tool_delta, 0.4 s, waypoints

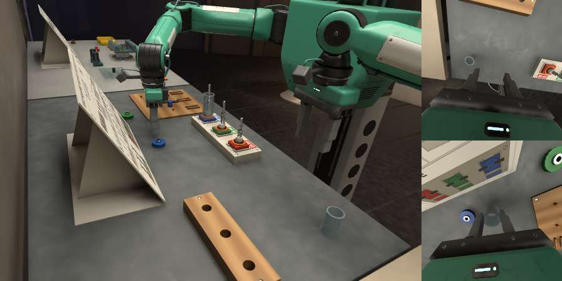R -153 413 861, 1 100 0, -23 0 97, 37. L 228 269 531, 0 100 0, -47 0 88, 57. Base. Camera 453, 3 48 88, 100 -7 0

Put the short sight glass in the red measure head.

R443461432500500500490 L499500500500500500500 B500500500
